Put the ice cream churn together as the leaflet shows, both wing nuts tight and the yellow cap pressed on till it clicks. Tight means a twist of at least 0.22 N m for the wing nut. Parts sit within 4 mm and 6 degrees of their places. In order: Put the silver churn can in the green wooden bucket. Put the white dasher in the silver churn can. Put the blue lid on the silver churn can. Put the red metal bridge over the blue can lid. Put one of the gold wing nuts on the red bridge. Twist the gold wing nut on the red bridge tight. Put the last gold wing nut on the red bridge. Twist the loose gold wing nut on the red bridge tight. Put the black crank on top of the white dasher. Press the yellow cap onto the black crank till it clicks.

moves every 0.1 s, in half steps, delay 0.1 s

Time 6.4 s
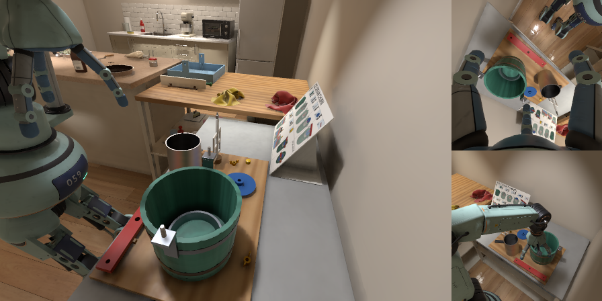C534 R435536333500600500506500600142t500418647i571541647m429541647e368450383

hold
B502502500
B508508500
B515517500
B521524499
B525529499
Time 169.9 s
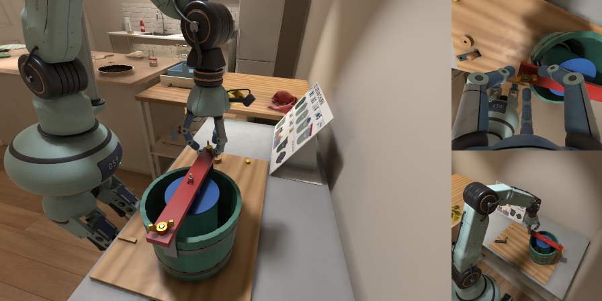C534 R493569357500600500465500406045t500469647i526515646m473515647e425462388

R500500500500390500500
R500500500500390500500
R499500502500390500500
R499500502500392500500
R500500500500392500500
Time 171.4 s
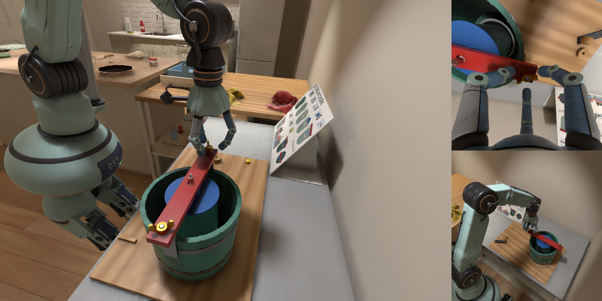C534 R493569357500600500531500595045t500469647i526515646m473515647e425462388

R500500500500390500500
R500500500500392500500t500505500i496498500m504497500
R500504500500392500500
R500506500500416500500t500506500m505497500
R500504500500462500500t500505500i496498500m505498500
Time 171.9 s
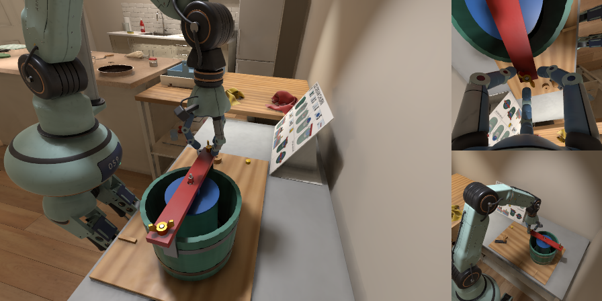C534 R493569357500600500442500582039t500473647i524514646m476514647e425462388

Rt500505500m505498500
R500500500498502499500t500505500i496498501m505498500
Rt500505500i496498500m505497500
R498498499500504500500t500505500i496498500m505497500
R498500499500530500500t500505500i495497500m505497500
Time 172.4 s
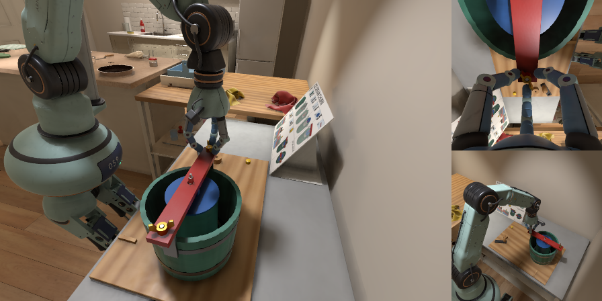C534 R493570357500600500430500572024t500481647i519511647m483510647e425462388

R500500500500574500500t500506500m505497500
R499500502500606500500t500507499i496497500m500500499
R497502501500618500500t500507499i495497500
R497502501500618500500t500508499i495497500
R497502501502618501500i500500499m499501500
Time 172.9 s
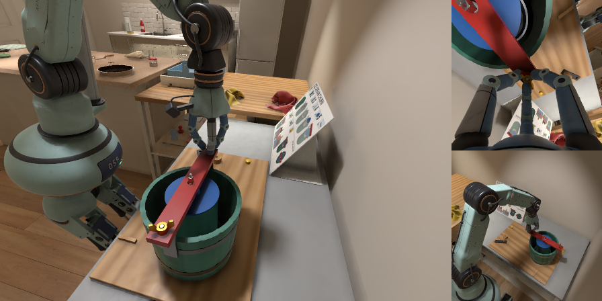C534 R493570357500600499503501600016t500485648i514508647m485508646e425462388

R499502502502618501500i500500499
R501502503500618500500t500506496i493496496m505498498
R500502504500616500500t500508495i488493494m508495496
R500500504500618500500t500511494i485491493m511494495
R501500503500618500500i487493493
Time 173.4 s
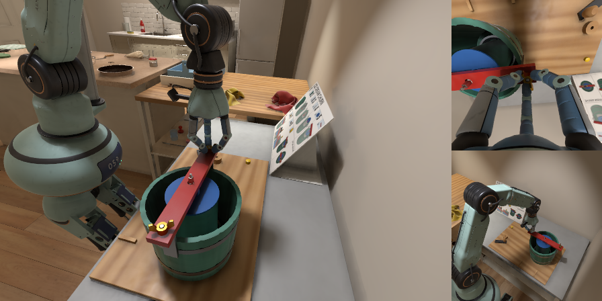C534 R493570357500600500590500543012t500488647i512507647m486507645e425462388

R502498501500618500500m510497496
R502498501500618500500i488493494
R503500499500618500500
R503498499498620499500
R503498499498618499500
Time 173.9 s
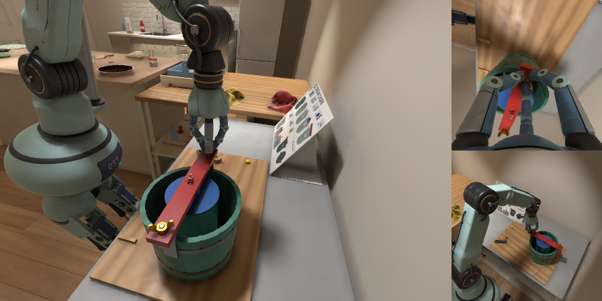C534 R493570358499600500579501438011t500488647i513507647m487507646e426462388

R503496499501616498500
R502496496501618498500
R502496496500620500500
R501498498500618500500
R499498497500618500500i486494493m510498495
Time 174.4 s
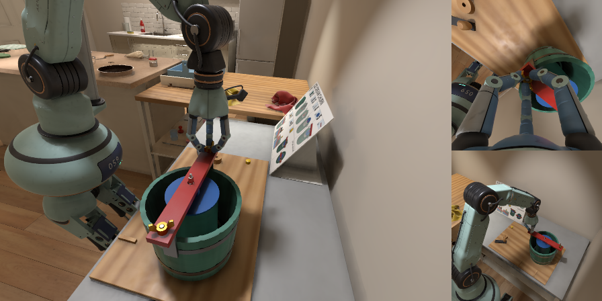C534 R493570358500600500481500402011t500488647i513506647m487507646e426462388

R499498497500618500500
R498498499500618500500
R498498499499616502500
R498498499499616502500t500505498i493497497m505499498
R496498498500618500500t500499500i499500500m500499500
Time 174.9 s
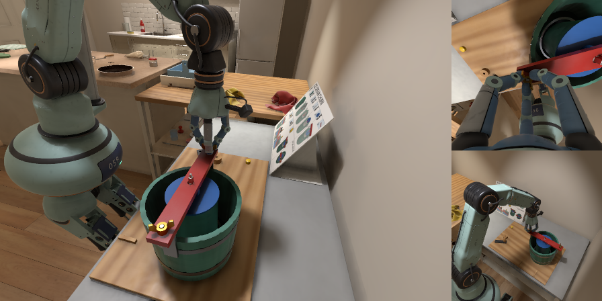C534 R493570358500600500408500462011t500488647i513506647m487507645e426462388

R496498500500592500500t500498500i502501500m498501500
R497498501500546500500t500496500i503502500m496502500
Rt500489499i508506499m491507500
Rt500483498i514510499m486509501
Rt500482498i511507499m491506501
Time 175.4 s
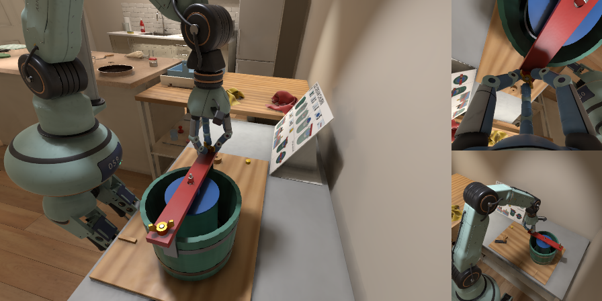C534 R493570358500600500403500525026t500479647i518510647m481510646e425462388

Rt500492500i506504500
Rt500499500m499501500
R500500500500474500500
R498496499500428500500t500502500
R499494497500396500500
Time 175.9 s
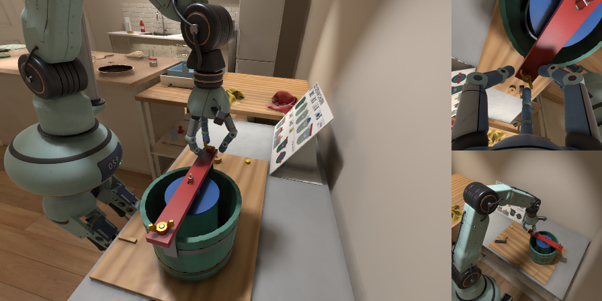C534 R493570358500600500400500510045t500469646i527515647m474515646e425462388

R501498498500384500500
R502500501500382500500
R502500501500384500500
R501500498500384500500
R498500499500382500500
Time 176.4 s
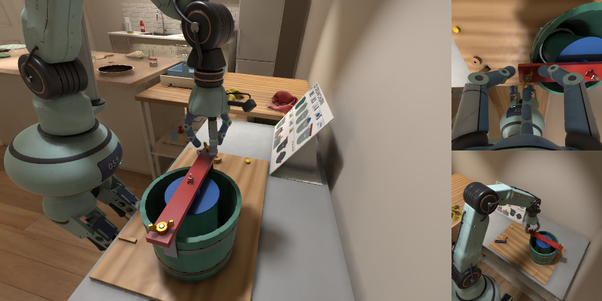C534 R493569358500600500444500417045t500469647i527515647m474515646e425462388

R498500499500382500500
R500500500500384500500
R500500500500384500500
R500500500500382500500
R500500500500382500500
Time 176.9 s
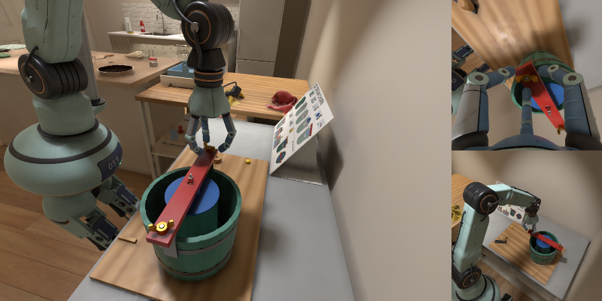C534 R493569357500600500548500412045t500469647i527515647m474515646e425462388

R500500500500382500500
R500500500500382500500
R500500500500384500500
R500500500500384500500
R500502500500384500500
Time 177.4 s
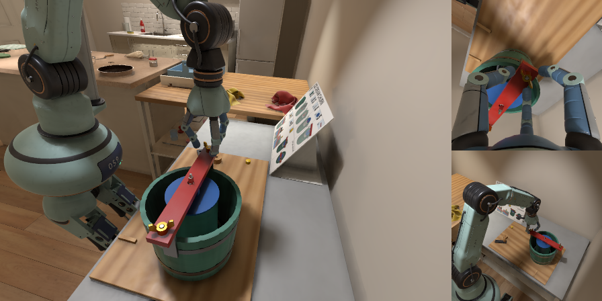C534 R493569357500600500600500503045t500469647i527515647m474515646e425462388

R500502500500382500500
R500500500500384500500
R500500500499382502500
R500500500499384502500
R500500500500384500500
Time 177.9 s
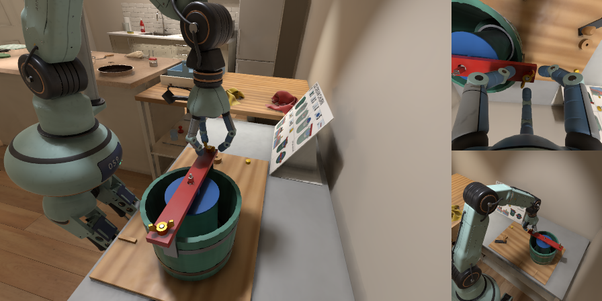C534 R493569357500600500543500590045t500469647i527515647m474515646e425462388

R500502500500382500500
R500504500500408500500t500505500i495497500m504498500
R502502501500456500500
Rt500505500i495497500m504498500
R500500500t500505500i495497500m504497500
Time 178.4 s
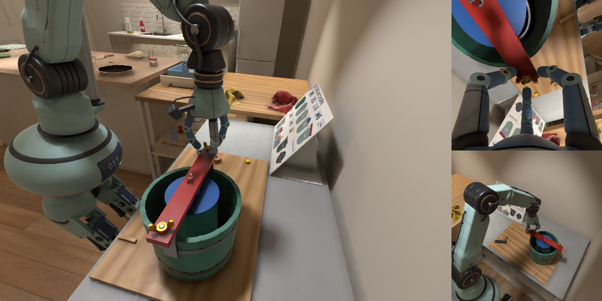C534 R493570357500600500470500596038t500473647i524514647m476514646e426462388

Rt500505500i495497500m504497500
Rt500505500i495497500m504497500
Rt500505500i495497500m504498500
Rt500505500i495497500m504498500
Rt500505500i495497500m504498500
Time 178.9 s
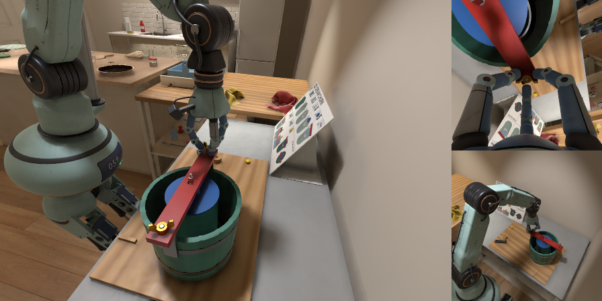C534 R493570357500600500470500595024t500480647i517510647m482510647e426462388

Rt500505500i495497499m504498500
R500500500500524500500t500499500i494497499m504498500
R500500500500568500500t500499500i494497499m504497500
R502500501500600500500m500499500
R502502501500612500500i492498499m500500499
